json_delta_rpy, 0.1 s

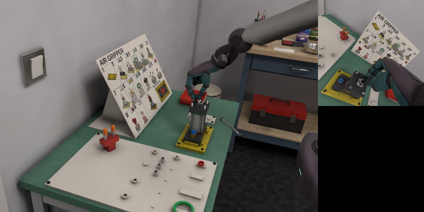R 511 -62 151, -1 0 -100, 100 -8 -1, 0, tips 15 39 124, 23 56 125, 6 52 125, -10 43 56, -22 42 51. Base. Camera 344 881 588, 27 -85 -46, -94 -33 6

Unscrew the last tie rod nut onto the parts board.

{"arm": {"position": {"x": 1.0, "y": 0.1, "z": 0.0}, "rotation": {"roll": 0.1, "pitch": 0.0, "yaw": 4.5}}}
